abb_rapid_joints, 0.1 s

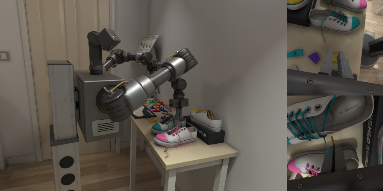R joints 118 -3 -121 85 -72 31 -91, 533 -68 102, -2 -17 -98, 99 -11 0, 3. L joints 122 42 -112 100 -50 44 66, 525 180 215, -9 -58 -81, -99 14 0, 12. Torso joints 608. Base. Camera -154 -898 507, 45 86 -25, 89 -46 4
T_ROB_R: MoveAbsJ [118.1,-2.8,-120.6,85.4,-71.9,30.9,-91.1], vmax, fine, tool0;
T_ROB_R: g_MoveTo 3.2;
T_ROB_L: MoveAbsJ [122.0,41.6,-112.3,99.5,-50.4,44.1,66.4], vmax, fine, tool0;
T_ROB_L: g_MoveTo 12.4;
Set_torso [608.3];
Set_base [0.0,0.0,0.0];

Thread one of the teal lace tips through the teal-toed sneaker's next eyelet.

T_ROB_R: MoveAbsJ [117.9,-3.6,-120.5,84.6,-71.9,31.1,-91.1], vmax, fine, tool0;
T_ROB_R: g_MoveTo 5.7;
Set_base [-0.1,0.0,0.0];
